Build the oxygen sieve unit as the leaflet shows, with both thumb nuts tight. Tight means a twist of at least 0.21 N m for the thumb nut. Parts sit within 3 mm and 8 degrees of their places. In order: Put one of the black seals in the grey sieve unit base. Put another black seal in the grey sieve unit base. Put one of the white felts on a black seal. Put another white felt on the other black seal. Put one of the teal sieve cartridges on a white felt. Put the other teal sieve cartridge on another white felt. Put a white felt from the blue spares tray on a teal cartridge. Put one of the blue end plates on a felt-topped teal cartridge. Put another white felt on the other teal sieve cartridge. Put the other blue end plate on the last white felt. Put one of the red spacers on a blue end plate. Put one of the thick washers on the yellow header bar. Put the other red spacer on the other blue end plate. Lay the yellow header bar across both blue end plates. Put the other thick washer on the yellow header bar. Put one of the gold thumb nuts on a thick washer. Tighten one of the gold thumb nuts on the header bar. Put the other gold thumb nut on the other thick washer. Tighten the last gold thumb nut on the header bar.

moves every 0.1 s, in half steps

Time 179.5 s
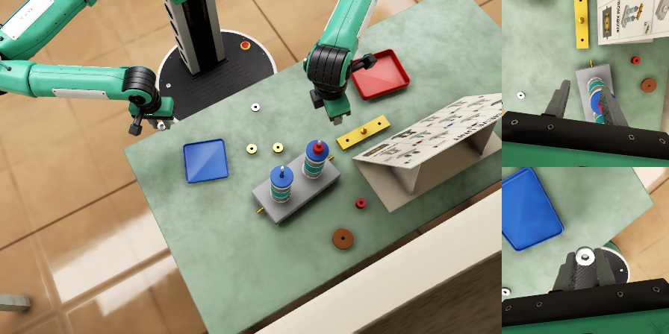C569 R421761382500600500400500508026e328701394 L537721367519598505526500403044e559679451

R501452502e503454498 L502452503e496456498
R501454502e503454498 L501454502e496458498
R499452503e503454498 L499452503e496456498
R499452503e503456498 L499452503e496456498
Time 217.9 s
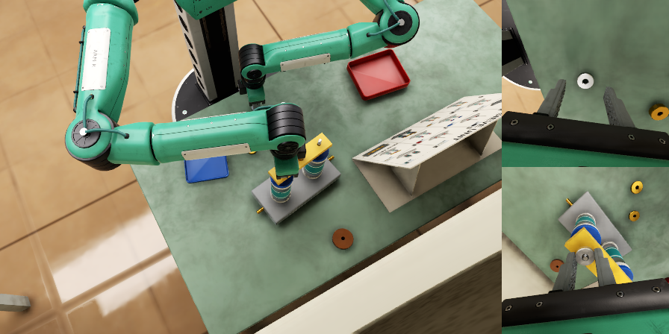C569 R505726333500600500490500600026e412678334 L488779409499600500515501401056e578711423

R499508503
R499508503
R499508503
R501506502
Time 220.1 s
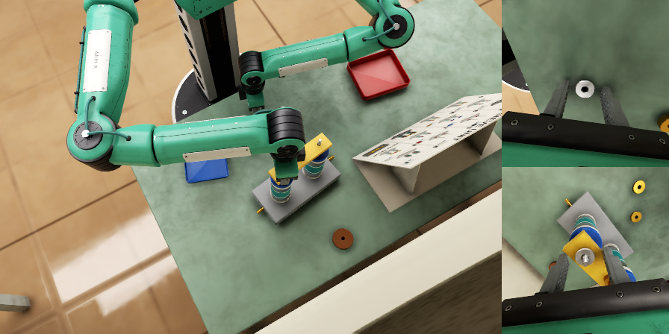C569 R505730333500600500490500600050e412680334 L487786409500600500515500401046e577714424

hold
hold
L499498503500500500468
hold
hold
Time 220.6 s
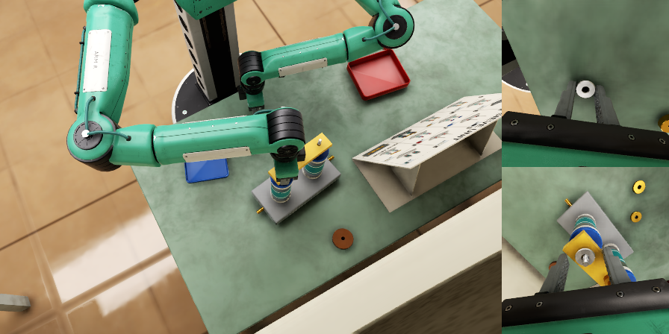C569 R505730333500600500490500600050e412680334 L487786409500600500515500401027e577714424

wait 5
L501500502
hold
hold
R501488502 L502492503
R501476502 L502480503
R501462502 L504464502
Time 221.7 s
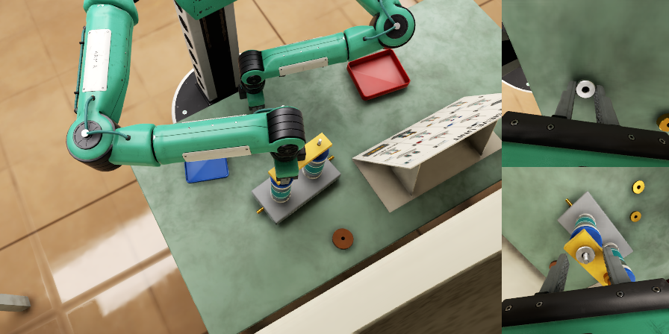C569 R505728333500600500490500600050e412679334 L487785409500600500515500401027e577713424

R500452500 L506450501
R492448503 L512434499
R480450506 L518422502
R458468509 L530420501
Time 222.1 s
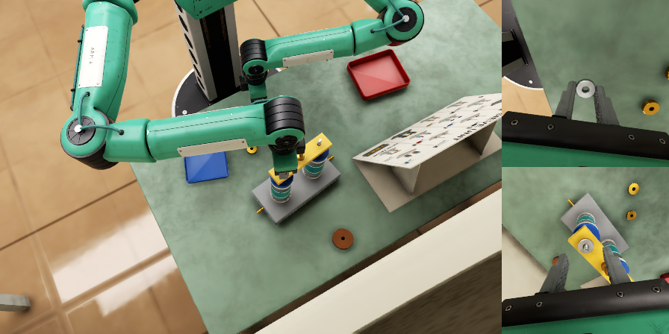C569 R503718333501600500490500600050e411675333 L490772409500600500515500401027e581706423

R439492513 L540426502
R426506516 L552434501500500500500
R422512517 L559438498
R423516518 L567444498
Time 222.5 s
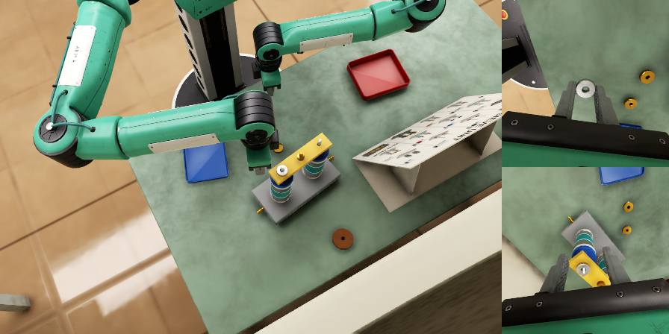C569 R491718336501600500490500600050e396675335 L498759408500600500515500401027e591696427

R430520521 L572448499e560446549
R440526521 L575450500
R449532525 L572448499
R460542530 L569448495
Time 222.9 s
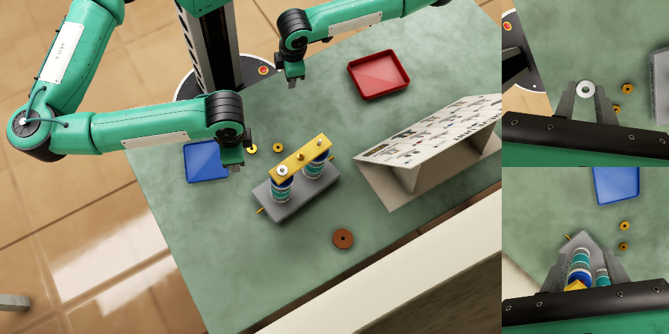C569 R476724340501600500490500600050e383677339 L515746408500600500515500401027e603686438

R470546530 L563446486
R479552533 L556446479
R487554538 L548448475
R498562540 L541450465
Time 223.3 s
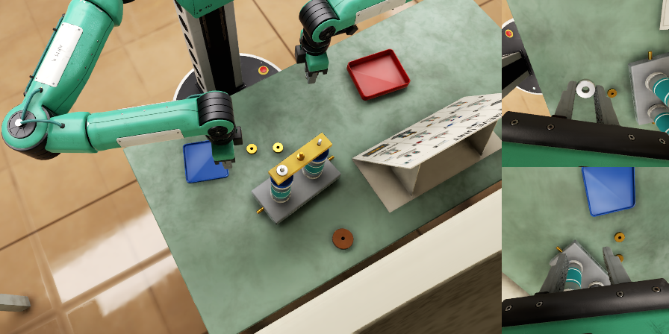C569 R471734346500600500490500600050e378682341 L526736404500600500515500401027e610677446

R504568538 L536452454
R506570542 L528454442
R506566544e516530499 L521454435
R510562544 L515454429e485472471
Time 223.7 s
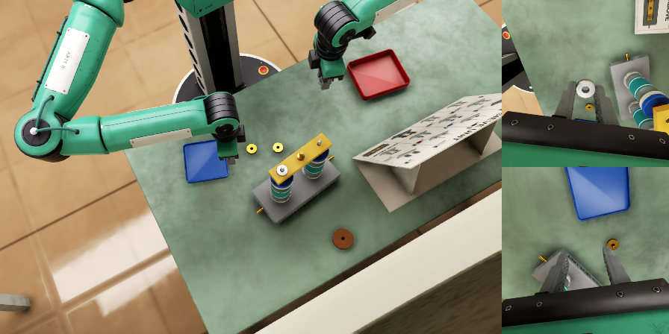C569 R472748354500600500490500600050e380689342 L533727393500600500515500401027e609672445

R516556545 L512456429
R524554542 L511458427
R531552542 L509460424
R538550542 L502468424
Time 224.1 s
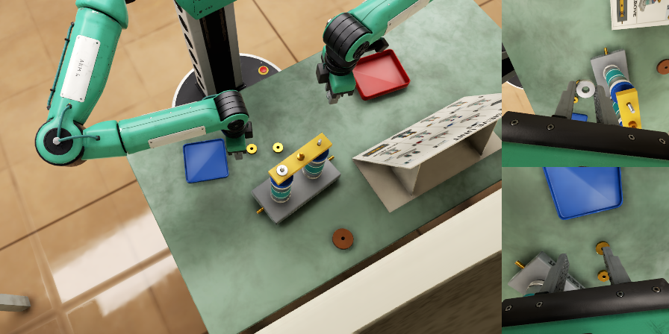C569 R476761363500600500490500600050e387697341 L536718377500600500515500401027e605666438

R542546544 L491476426
R533544538 L480490427
R522542529 L472500427
R510538515 L467508438
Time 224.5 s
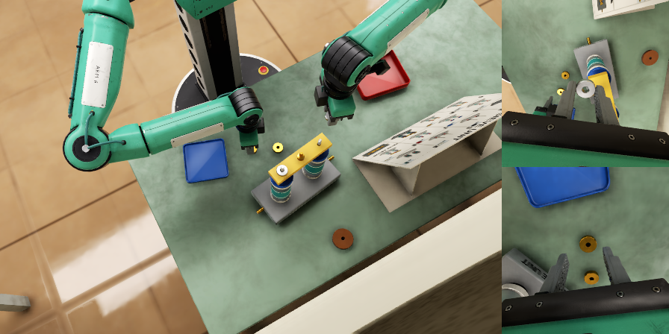C569 R484772371500600500490500600050e397704342 L533714359500600501515501401027e596665427

R506532508 L469512451
R503524505 L477518470
R502516503 L490522485
R499508503 L498520497
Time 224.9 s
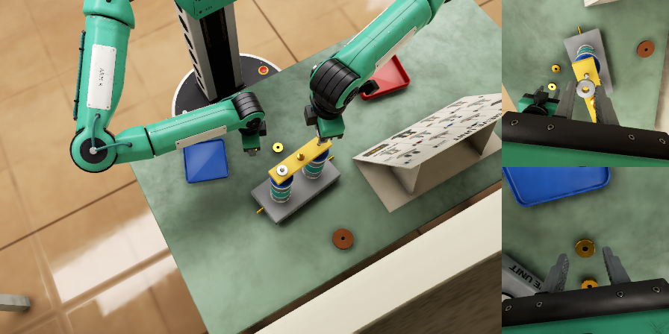C569 R484778372500600500490500600050e398708343 L528718351500600500515500401027e590667421

L501516502
L499512503
L499508503
R501498502 L499506503
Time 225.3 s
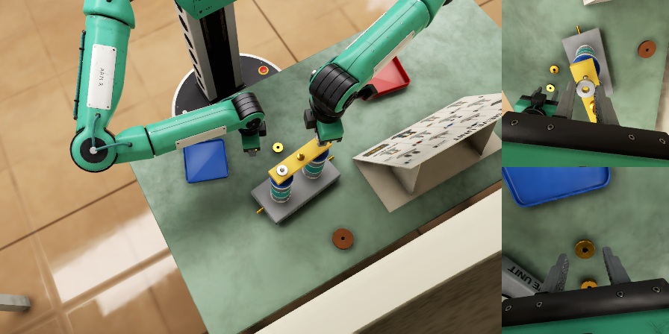C569 R484778372500600500490500600050e398708343 L528721351500600500515500401027e589668421

L502506503
L502504503
L499502503
hold
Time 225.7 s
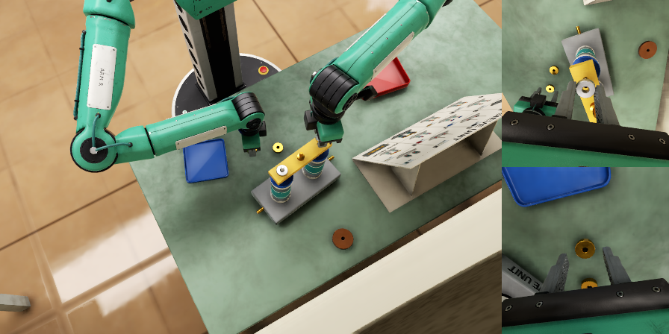C569 R485778372500600500490500600050e398708343 L528722351500600500515500401027e590669421

L499500503
hold
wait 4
L498500501
L498504501
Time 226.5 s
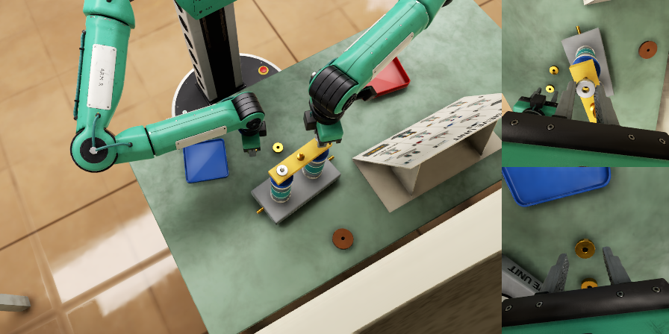C569 R485778372500600500490500600050e398708343 L528723351500600500515500401027e589669421

L499508503
L499508503
L499508503
L499508503
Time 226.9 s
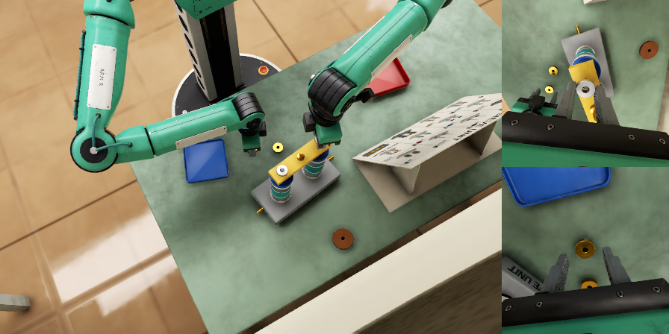C569 R485778372500600500490500600050e398708343 L528725351500600500515500401027e589670421

L501508502
L501508502
L499508503
L499508503
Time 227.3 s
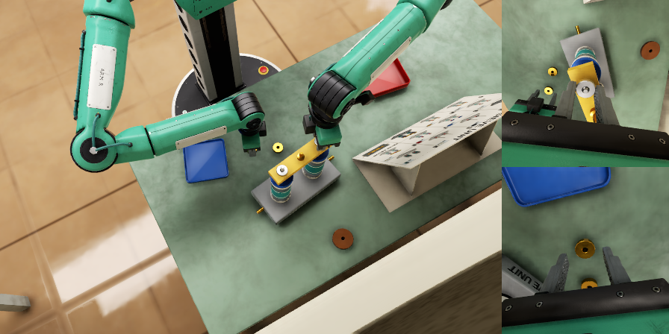C569 R485778372500600500490500600050e398708343 L528727351500600500515500401027e589671421

L499508503
L499508503
L501508504
L502508503
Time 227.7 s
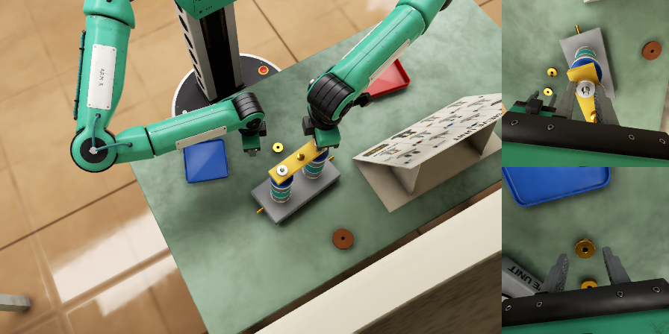C569 R485778372500600500490500600050e398708343 L527729351500600500515500401027e589673421

L501506502
hold
hold
hold
R501502502 L499498503500500500523
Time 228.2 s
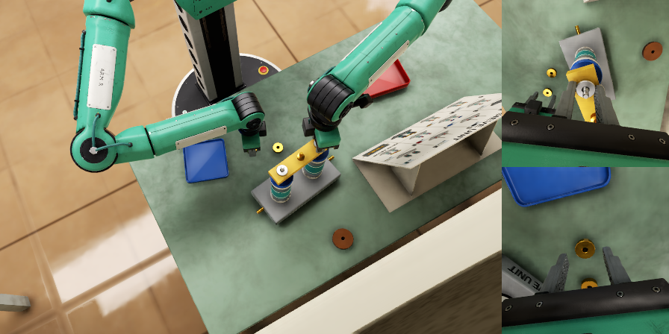C569 R485778372500600500490500600050e398708343 L528730351500600500515500401027e589673421

R501506502
R501512502
R501516502
R499520503
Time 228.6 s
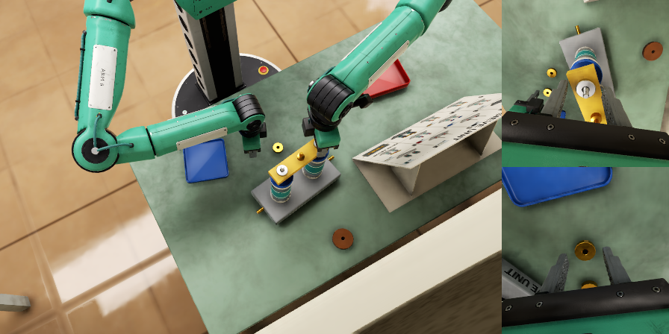C569 R485780372500600500490500600050e398709343 L527730351500600500515500401050e589673421

R499522503
R497518502e504502502
R498514501
R500508500
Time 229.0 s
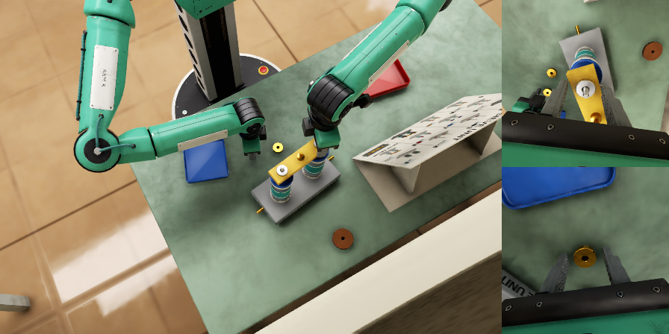C569 R484785372500600500490500600050e398710344 L527730351500600500515500401050e589673421

R498506501
R498502501
hold
hold
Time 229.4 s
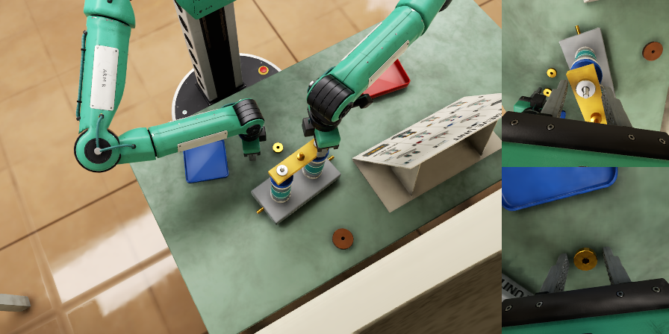C569 R484786372500600500490500600050e398710344 L527730351500600500515500401050e589673421

hold
R499498503500500500469
hold
hold
hold
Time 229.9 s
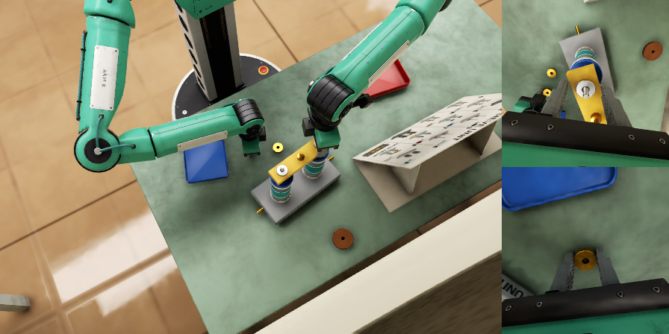C569 R484786372500600500490500600031e398710344 L527730351500600500515500401050e589673421

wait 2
R500490500 L501490504
R498480501 L501478504
R496464498 L501462504
R493452497 L499452503
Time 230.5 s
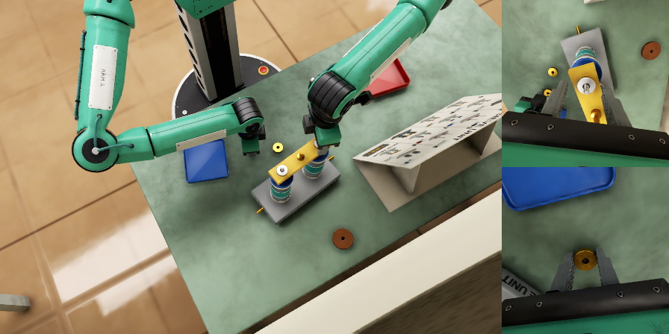C569 R484783372500600500490500600031e397709343 L528726351500600500515500401050e589671421

R491436494 L500448507
R487428487 L503452515
R484426480 L510466532
R478428471 L516484549
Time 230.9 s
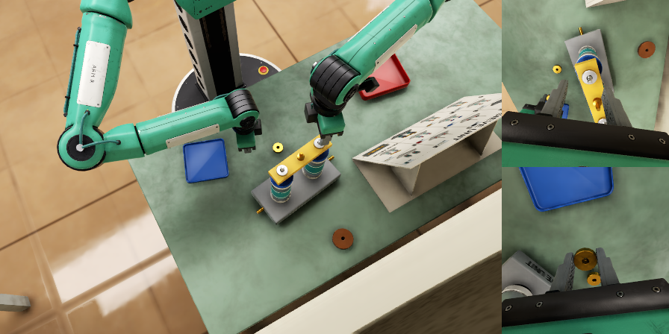C569 R481768369501600500490500600031e393702341 L528717354500600500515500401050e591666422

R474432462 L525496563
R471434457 L528502570
R471436454 L528506573
R470438453e464454500 L527510571
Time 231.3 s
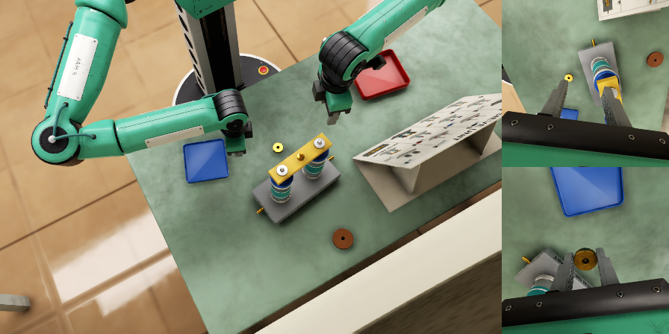C569 R475755359501600500490500600031e384693341 L534717367500600499515500401050e601667432

R476442454 L525516565
R482444456 L521522556
R491442458 L512528550
R501440458 L505532547
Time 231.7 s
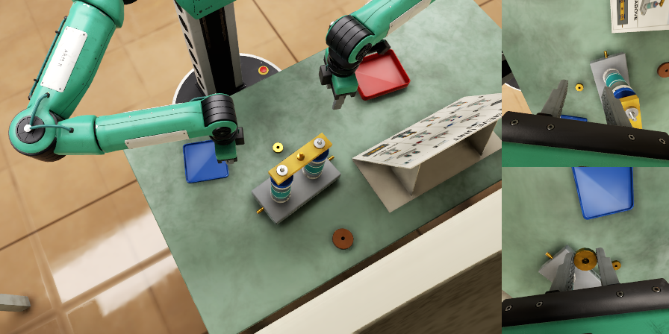C569 R471744351501600500490500600031e378685341 L538721378500600500515500401050e607670441

R513440462 L499540542
R524440467 L493546536
R533440470 L487556528
R539440471 L482562520
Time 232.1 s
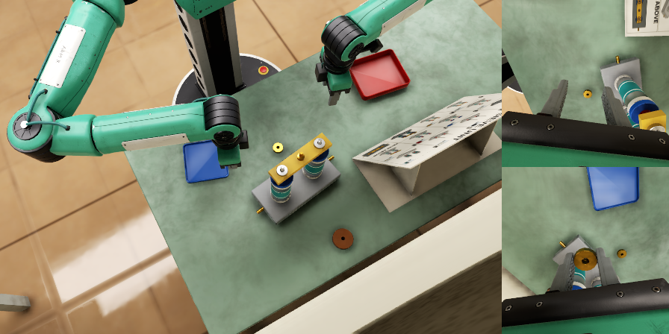C569 R475730342500600500490500600031e382680339 L537732387500600500515500401050e609675445

R547440470 L478568517e494532494
R556440469 L476568518
R556442472 L481560518
R555448477 L487550516
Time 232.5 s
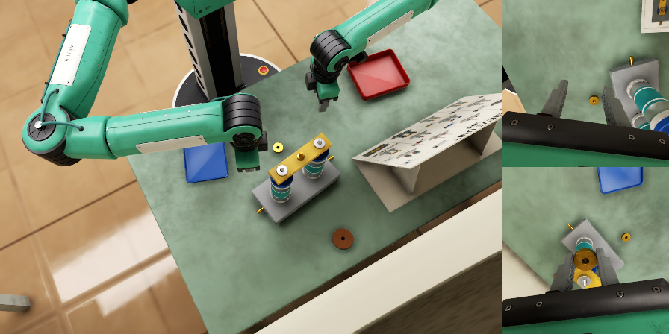C569 R486718335500600500490500600031e394675336 L532746390500600500515500401050e608682444

R557468488 L489538512
R561488497 L488530508
R558504504 L492522506
R553510507 L495514503
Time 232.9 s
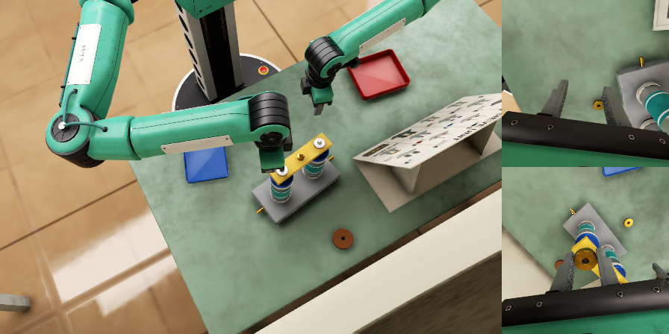C569 R497714333500600500490500600031e407674334 L530753391500600500515500401050e606687443

R536518507 L498506504
R522520504
R508518502
R502514503
